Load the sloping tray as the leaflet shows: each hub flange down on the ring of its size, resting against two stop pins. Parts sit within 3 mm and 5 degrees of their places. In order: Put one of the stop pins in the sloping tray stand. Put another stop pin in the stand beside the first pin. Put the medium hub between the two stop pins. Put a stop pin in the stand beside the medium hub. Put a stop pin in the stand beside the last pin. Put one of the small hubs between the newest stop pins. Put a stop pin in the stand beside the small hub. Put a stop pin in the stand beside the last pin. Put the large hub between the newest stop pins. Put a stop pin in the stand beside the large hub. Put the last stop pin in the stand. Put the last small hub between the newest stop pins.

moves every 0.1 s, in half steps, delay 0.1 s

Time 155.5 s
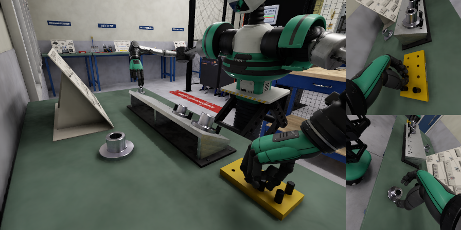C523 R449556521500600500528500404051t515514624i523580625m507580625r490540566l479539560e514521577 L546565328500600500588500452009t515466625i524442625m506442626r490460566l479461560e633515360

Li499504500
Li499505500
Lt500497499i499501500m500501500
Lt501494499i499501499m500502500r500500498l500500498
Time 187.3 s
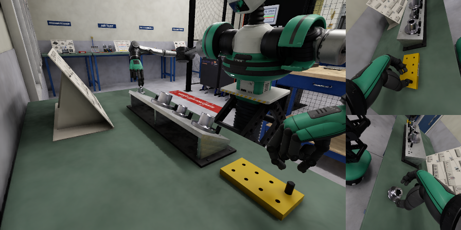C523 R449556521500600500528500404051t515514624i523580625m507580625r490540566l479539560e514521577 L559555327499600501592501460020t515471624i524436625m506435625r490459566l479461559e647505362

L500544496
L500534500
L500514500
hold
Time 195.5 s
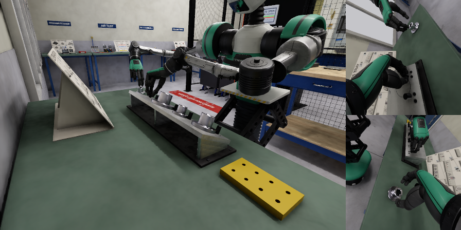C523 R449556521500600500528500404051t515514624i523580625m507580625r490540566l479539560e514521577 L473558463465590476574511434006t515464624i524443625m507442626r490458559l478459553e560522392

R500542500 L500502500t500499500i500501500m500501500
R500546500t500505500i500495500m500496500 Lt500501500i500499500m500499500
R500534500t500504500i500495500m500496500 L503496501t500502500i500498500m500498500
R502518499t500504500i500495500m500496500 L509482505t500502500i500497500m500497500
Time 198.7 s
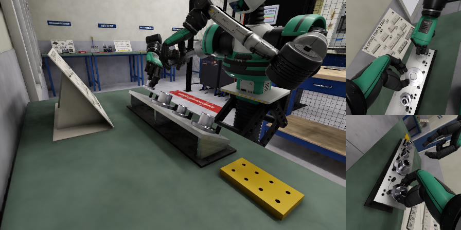C523 R474542461466591478546495411026t516525624i524566625m506568625r490542556l478542551e504528564 L498522432500600500599500488020t515471625i524436625m507436625r490460566l479461559e574512374

R499512487498500501500
hold
hold
hold
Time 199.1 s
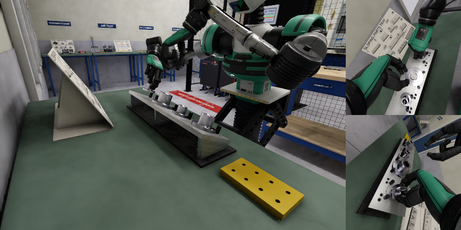C523 R474544456465591477546495412026t516525624i524566625m506568625r490542556l478542551e503530561 L498522432500600500599500488020t515471625i524436625m507436625r490460566l479461559e574512374

R498510495
R495520489t500516495r499501500
R495524489
R496520495
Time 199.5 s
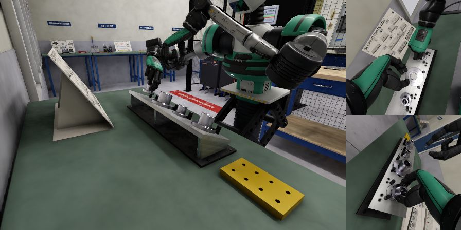C523 R473547455465591476546495412026t516525624i524566625m506568625r490542556l478542551e504532560 L498522432500600500599500488020t515471625i524436625m507436625r490460566l479461559e574512374

R499518498
R503514501
R505508502
R503504503
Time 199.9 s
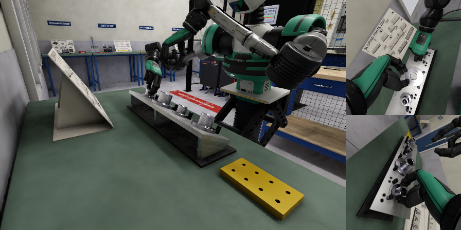C523 R473551455465591476546495412026t515525624i524565625m506568625r490543556l478542551e504533560 L498522432500600500599500488020t515471625i524436625m507436625r490460566l479461559e574512374

R503504503
R503502503
hold
hold
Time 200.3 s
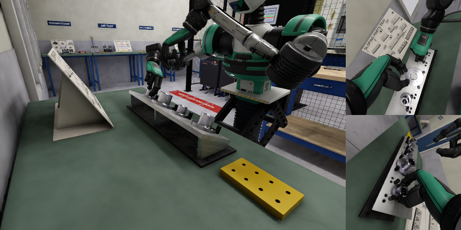C523 R474551455465591476546495412026t515525624i524565625m506568625r490543556l478542551e505533561 L498522432500600500599500488020t515471625i524436625m507436625r490460566l479461559e574512374

hold
Rt501508498i499495499m500497499
Rt500501500i500499500m500499500
R503498501t500499500i500501500m500501500
R503496501t500499500i500502500m500502500
Rt500498500i500502500m500502500
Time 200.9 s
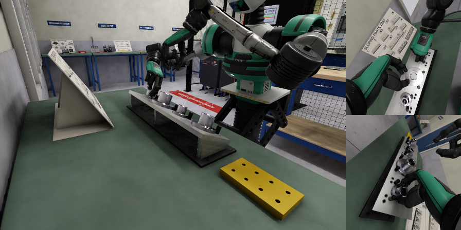C523 R474551455465591476546495412030t515523624i524567626m506570625r490543556l478542551e505533561 L498522432500600500599500488020t515471625i524436625m507436625r490460566l479461559e574512374

R501492502t500498500i500503500m500503500
R507478506t500492500i500510500m500508500r500499502l500500502
R515460509t500493500i500510500r500498506l500499503
R519440513r500499505l501498506
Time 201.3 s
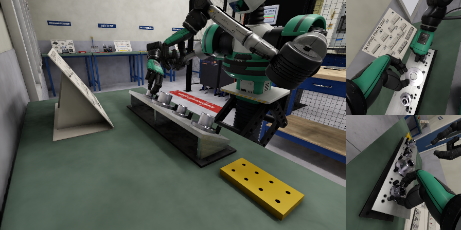C523 R475548456465591476546495412041t515518624i524574626m506575625r490542557l478541552e505532561 L498522432500600500599500488020t515471625i524436625m507436625r490460566l479461559e574512374

R519424513l501498505
R514414511r500500502l500500503
R509412505r500500502l500500502
R503422501r500500502l500500502
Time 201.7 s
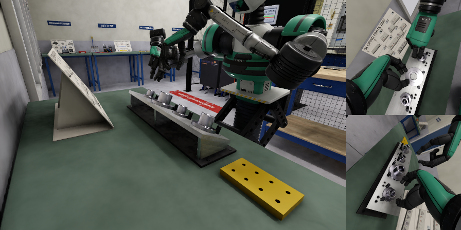C523 R478533459465591476546495412048t515515624i524578626m506578625r490541562l478540557e502527562 L498522432500600500599500488020t515471625i524436625m507436625r490460566l479461559e574512374

R497434499r500500502
R495450498r500500502
R497464497
R499482498r500499501
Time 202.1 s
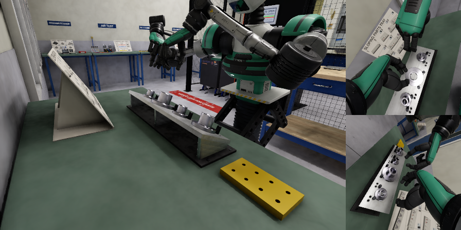C523 R478520458465591477546495412048t515515624i524578626m506578625r490541565l478539559e497524556 L498522432500600500599500488020t515471625i524436625m507436625r490460566l479461559e574512374

hold
Rr500499501
hold
hold
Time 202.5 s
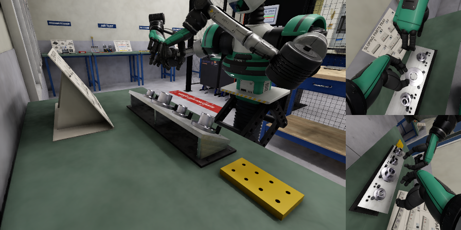C523 R478519458465591477546495411048t515515624i524578626m506578625r490540566l478539559e497524556 L498522432500600500599500488020t515471625i524436625m507436625r490460566l479461559e574512374

hold
hold
R500500500
hold
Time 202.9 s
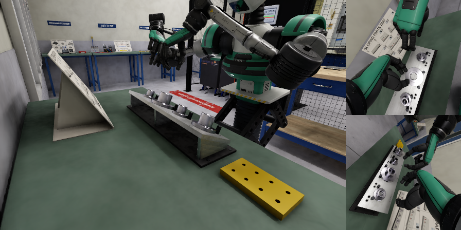C523 R478519458465591477546495412048t515515624i524578626m506578625r490540566l478539559e497524556 L498522432500600500599500488020t515471625i524436625m507436625r490460566l479461559e574512374

hold
hold
hold
hold
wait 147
done
